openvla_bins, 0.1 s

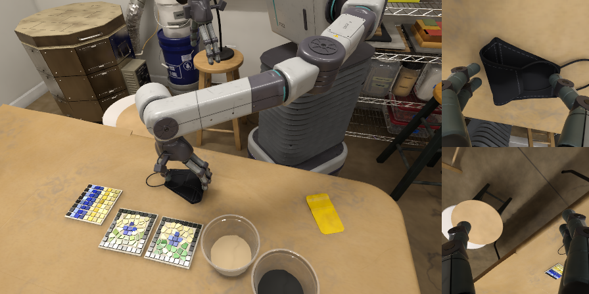R -55 -305 814, 5 71 70, 48 60 -64, 126, tips 0 -75 146, 12 74 147, -12 74 147. L -93 86 691, 18 74 65, -93 -8 35, 99, tips 0 58 145, 12 -58 146, -12 -58 146. Camera 1310, -5 -72 -70

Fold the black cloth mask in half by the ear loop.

128 128 128 128 128 128 255 128 128 128 128 128 128 128 128 128 128 129 129 128 128 128 201 128 128 128 128 128 128 128 128 128
